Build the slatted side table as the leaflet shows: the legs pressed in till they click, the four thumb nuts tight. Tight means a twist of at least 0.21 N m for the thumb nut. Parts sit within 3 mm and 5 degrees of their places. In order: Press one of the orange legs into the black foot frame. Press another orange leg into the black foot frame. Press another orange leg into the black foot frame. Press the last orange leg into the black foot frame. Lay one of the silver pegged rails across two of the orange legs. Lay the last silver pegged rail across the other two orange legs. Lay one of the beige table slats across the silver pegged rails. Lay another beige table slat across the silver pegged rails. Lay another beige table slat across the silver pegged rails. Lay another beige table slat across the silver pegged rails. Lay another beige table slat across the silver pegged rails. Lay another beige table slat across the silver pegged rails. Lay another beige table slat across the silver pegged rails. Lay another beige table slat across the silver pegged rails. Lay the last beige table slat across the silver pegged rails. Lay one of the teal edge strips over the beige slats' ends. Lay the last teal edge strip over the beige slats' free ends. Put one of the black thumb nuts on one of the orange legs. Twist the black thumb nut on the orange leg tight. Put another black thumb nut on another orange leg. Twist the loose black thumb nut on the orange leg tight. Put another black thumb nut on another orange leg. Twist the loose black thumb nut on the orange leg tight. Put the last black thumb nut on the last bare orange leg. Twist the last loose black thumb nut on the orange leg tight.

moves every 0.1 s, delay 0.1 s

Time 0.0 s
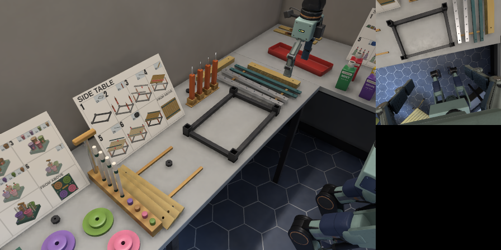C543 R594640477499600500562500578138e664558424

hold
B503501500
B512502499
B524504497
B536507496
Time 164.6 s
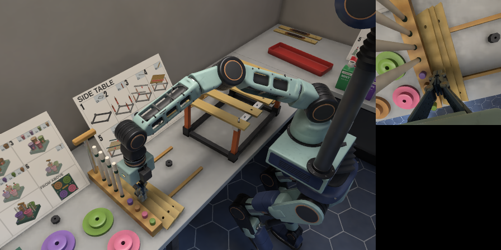C543 R460712391500600500567500574000e529627445

R500505500
hold
hold
hold
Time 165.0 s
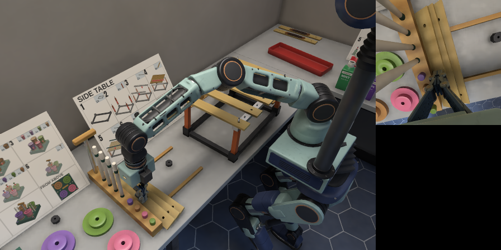C543 R460714391500600500567500574000e529628445

R501500501
R503500503
R505499505
R505499507
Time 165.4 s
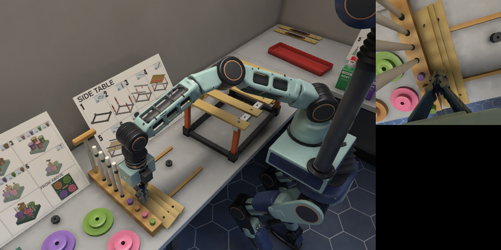C543 R461714392500600500567500574000e529627445

R505500506
R506500506500500499500
R506500507
R506501507
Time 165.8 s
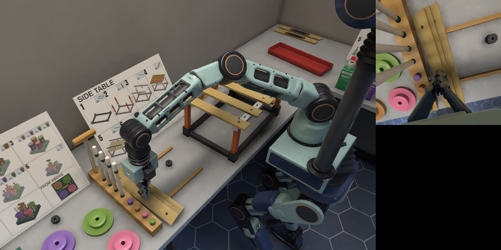C543 R463713394499600500567500574000e530624449

R507503507
R507503508
R508504509
R508504509
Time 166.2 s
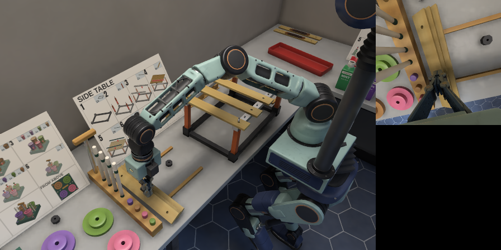C543 R465711396499600499567501574000e531621452

R509505510
R509506510
R509507509
R506507507
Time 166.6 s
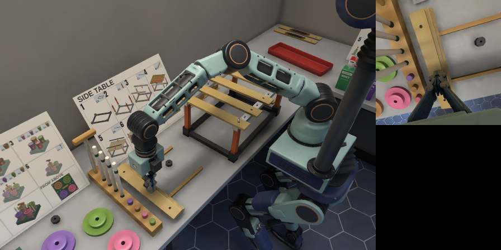C543 R467710399499600499567501574000e533618454

R504505505
hold
R501504501
hold
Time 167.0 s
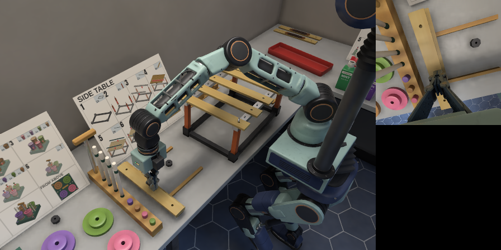C543 R469710401500600500567500574000e534617456

hold
R500497500500500500500
R501493501
R500490500
R500492499500500499540
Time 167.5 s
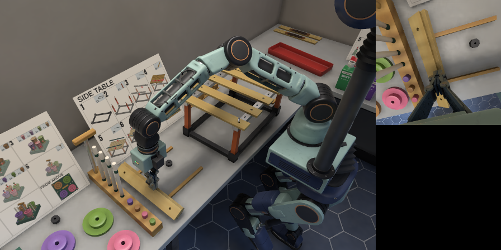C543 R469708401500600500567500574000e535615456

R500493499500500499540
R500495500500500500540
R499497500500500501540
R500500500500500500530
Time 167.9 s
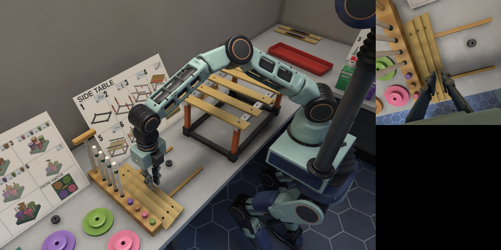C543 R469705401500600500567500574024e535615456

hold
hold
hold
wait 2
R494503500500500500531
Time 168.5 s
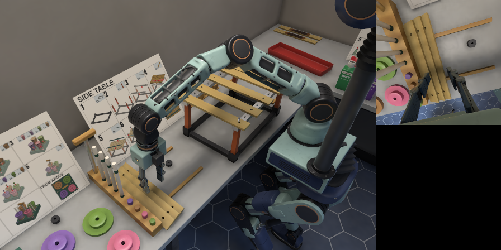C543 R469705401500600500567500574054e535615456

R488507500500499501500
R488511500
R492513500
R495514500
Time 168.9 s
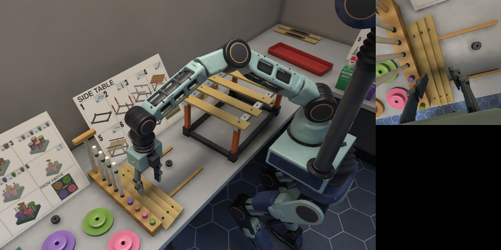C543 R465708401500600500567500575071e533618454

R498515500
R500512500
R501509500
R500506499
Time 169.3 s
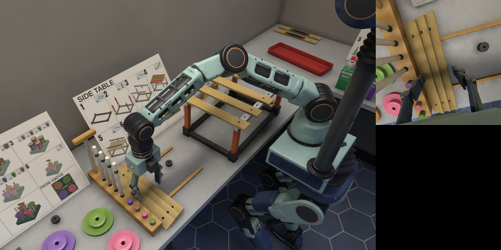C543 R464714401500600500567500575084e531621454

R499505500
R500503500
R500502500
hold
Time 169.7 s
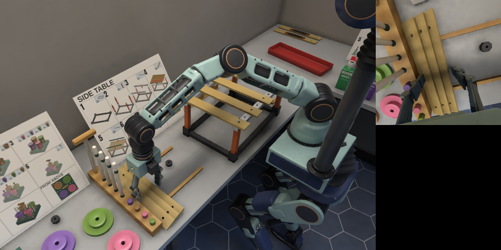C543 R464716401499600500567501575084e531622454

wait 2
R500502500
hold
R502502502
R504502504
R505502505
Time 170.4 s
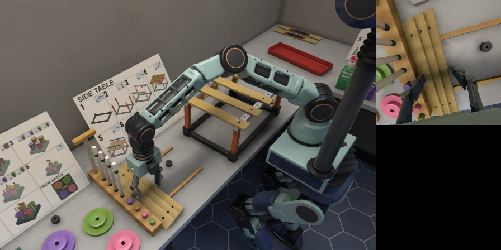C543 R464716401499600499567501575085e531621454

R505502505
R506501506
R506501507
R505501506
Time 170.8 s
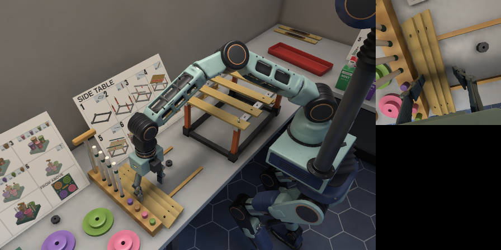C543 R466715403499600499567502575085e533619456

R505501506
R505501506
R505501507
R505501507
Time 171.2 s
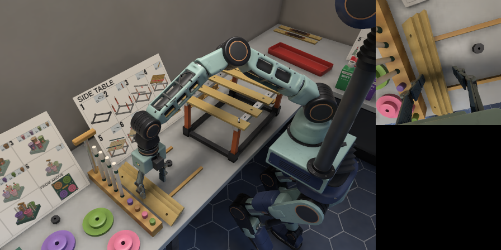C543 R468715405498600499567502575085e534617459

R506501506
R506501506
R506501507
R506502507
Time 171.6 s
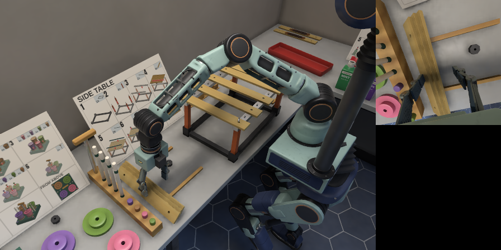C543 R469715406498600499567502575086e535615460

R507502508
R508502509
R508503510
R509505511
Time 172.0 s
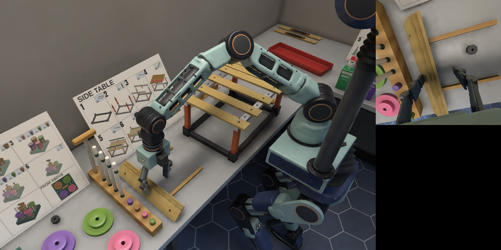C543 R470714408497600498567504574088e537613462

R509506511503500497506
hold
R507508509
hold
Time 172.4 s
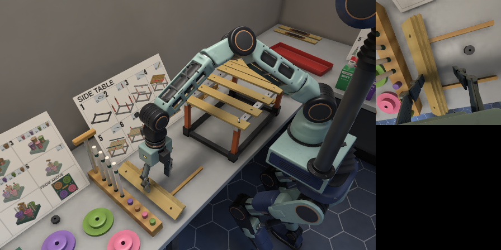C543 R471712409496600497567505574087e538611464

R506509508
hold
hold
R504504506
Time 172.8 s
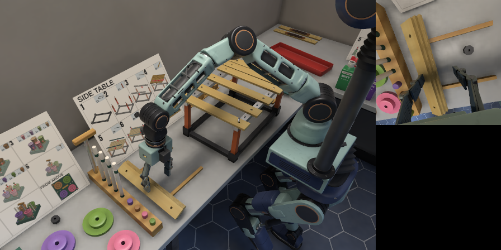C543 R472712409496600497567505574087e538611464

R501499504
R495498498505500495500
R488498491504500496490
R486497487503500498468
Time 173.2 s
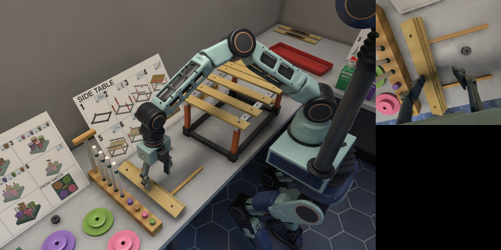C543 R471711409500600500567500574084e536613461

R488496489502500499500
R492498493501500499500
R495499496
hold
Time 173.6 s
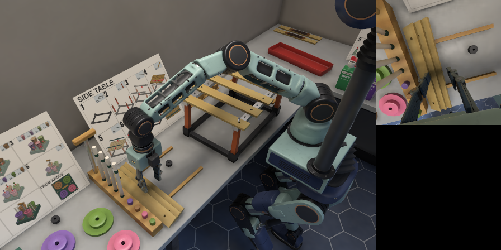C543 R466710404503600503567495574052e532619453

R499500499
hold
hold
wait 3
R498502498499500502518
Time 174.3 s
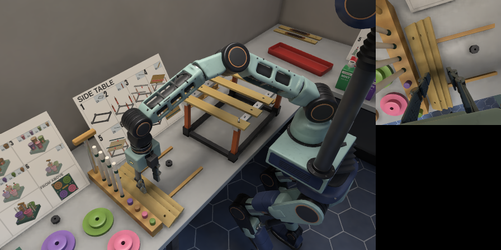C543 R465710404503600503567495574052e532619452

R496504496498501503500
R496507497498501502500
R498510499498500501500
R500510500
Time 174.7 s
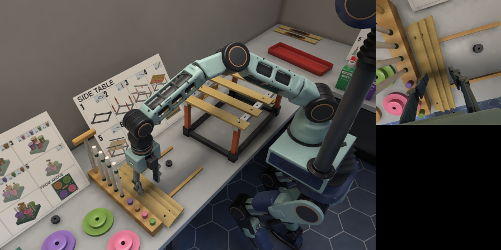C543 R464712402500600501567499574070e532620453

R501507501
R501505501
R502503502
R504502504
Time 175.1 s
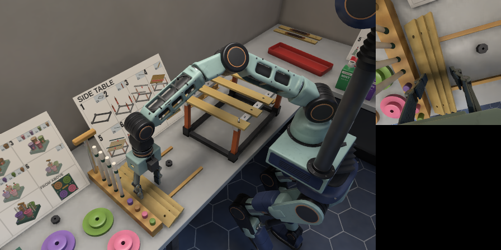C543 R464714403500600500567500574070e532620454

R505500506
R505499506
R505498506e502498506
R505497505e502497506
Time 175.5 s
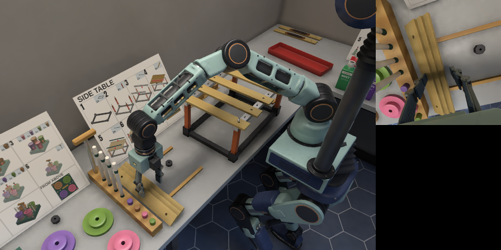C543 R466714405499600500567501574070e533618457

R505497506e503496505
R505497505e503495504
R505497506e503495504
R505497505e503495504
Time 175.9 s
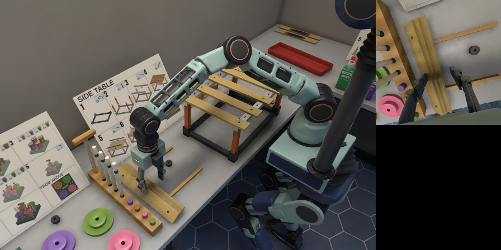C543 R468712406499600500567501574070e535616458

R505498505e503496504
R505498505e502497503
R504499505
hold
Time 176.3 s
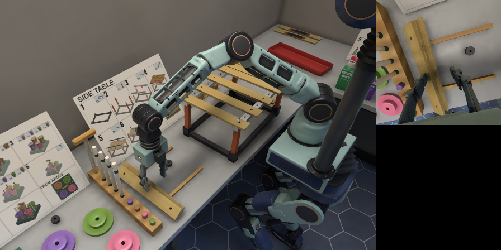C543 R469711408499600500567501574071e536614460

hold
hold
hold
hold
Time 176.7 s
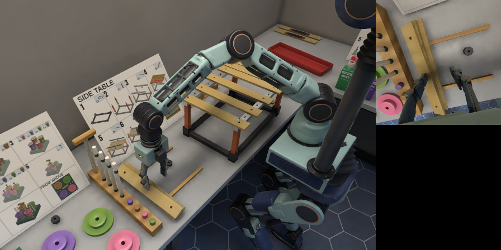C543 R470710409499600499567501574071e536613461

R501503502499500502500
R502504503496500504500
R504504505493501506500
R504506505491501507500
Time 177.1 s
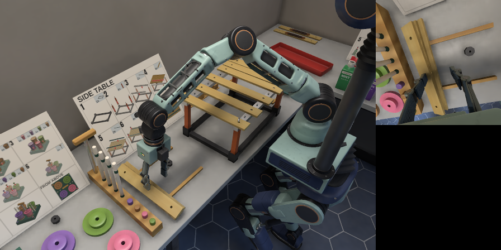C543 R470711409494600495567508574071e538611464

R504506505491500508500
R504507504491500508500
R504507504491500508500
R504507504491500507500
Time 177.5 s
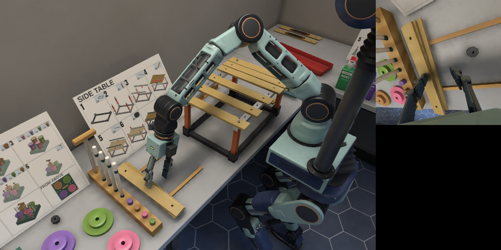C543 R472713411479595478564531570071e546605476

R504506503494500505500
R504505502497500503500
R504504503499500501500
R505504505
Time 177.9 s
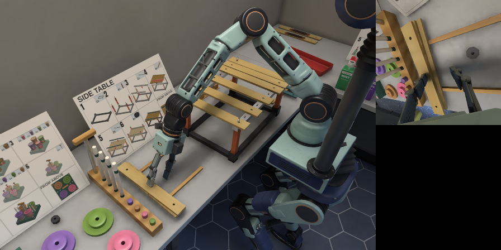C543 R473714412473592471562540568071e549603480

R505504506
R505503506
R504503505e500502505
R504503504e500503504
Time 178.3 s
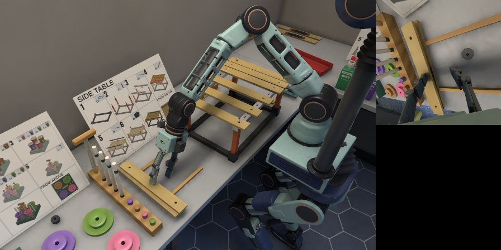C543 R475714414472592471562540568071e551602482

Re499502501
hold
hold
hold
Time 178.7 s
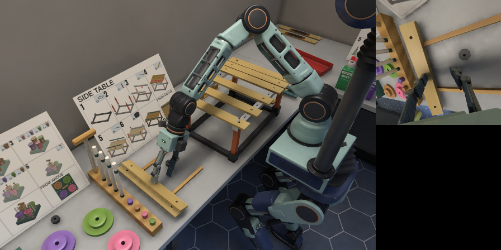C543 R475714415473592471562540568070e551603484

hold
R501503501503500497500
R503503503505500495500
R504504505506500494500
R505505506507500494500
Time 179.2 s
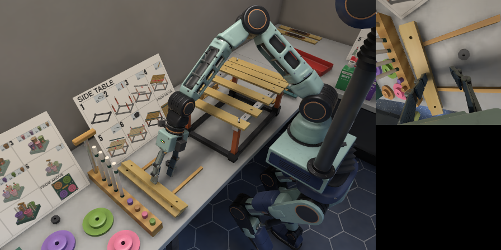C543 R476713415475593474563536569071e551603483

R503502503506500495500
R503498502505500495500
R501495501504500496500
R500492499503500497530
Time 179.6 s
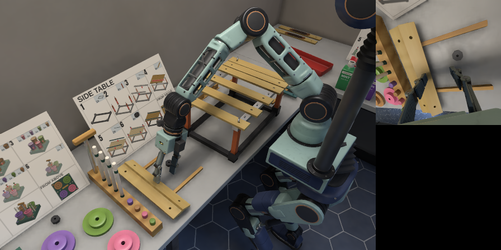C543 R478714418483597481565525571070e549603479

R498489498503500498500
R496488497504500497500
R493488493506500495500
R490490488507500494500
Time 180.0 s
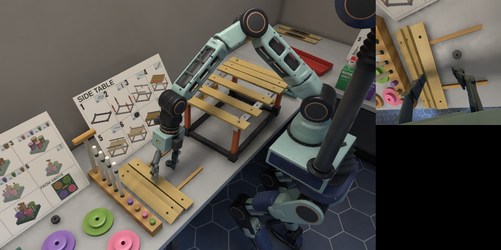C543 R477710417487598486566519573089e548603476

R486494483507500493500
R485499481507500494500
R487502484505500496500
R491501488503500498500
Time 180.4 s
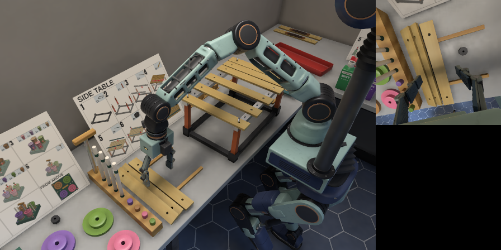C543 R472707410497600496567505574100e540609464

R494501493502500499500
R496501495502500499500
hold
hold
